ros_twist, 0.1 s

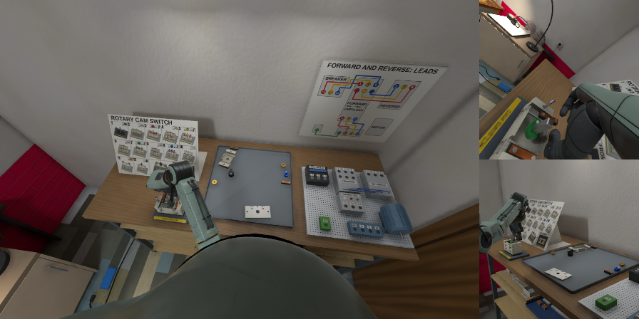R 443 419 62, 16 4 -99, 3 100 5, 20, tips 26 29 130, 23 82 131, 8 53 89, -14 49 80. Base. Camera 103 15 833, 60 13 -79, 21 -98 0

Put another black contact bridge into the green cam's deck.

twist: {linear: {x: 0.033, y: -0.026, z: 0.018}, angular: {x: -0.01, y: 0.14, z: 0.31}}
gripper: {position: 0.024}
thumb: {thumb_x: -0.025, thumb_y: 0.042, thumb_z: -0.012}
index: {index_x: 0.007, index_y: -0.016, index_z: 0.003}
middle: {middle_x: 0.000, middle_y: 0.000, middle_z: 0.000}
ring: {ring_x: 0.000, ring_y: 0.000, ring_z: 0.000}
cmd_vel: {linear: {x: 0.000, y: 0.000}, angular: {z: 0.00}}
